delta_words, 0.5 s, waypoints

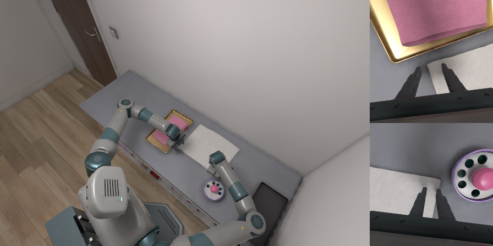R 183 1236 459, 9 99 11, -63 15 -76, 26. L -58 1238 642, 11 98 14, 71 -17 68, 58. Base. Camera 1283, -1 83 56, 100 1 0

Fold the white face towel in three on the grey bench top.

R left 5 up 32 away 8 tipnear 1 ccw 1 tipleft 1 open 4 L right 9 up 25 away 10 cw 2 B500500500
